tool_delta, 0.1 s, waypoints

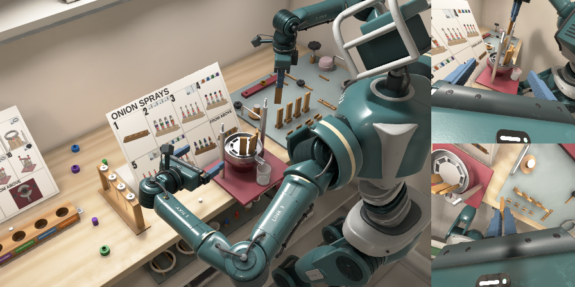R 180 810 1183, -2 100 2, 13 -2 99, 7. L -60 854 893, 57 21 79, 81 0 -58, 109. Base. Camera 1057, -2 67 74, 100 3 0

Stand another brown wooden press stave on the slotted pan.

R545468490500501530498 L500500500 B500499500
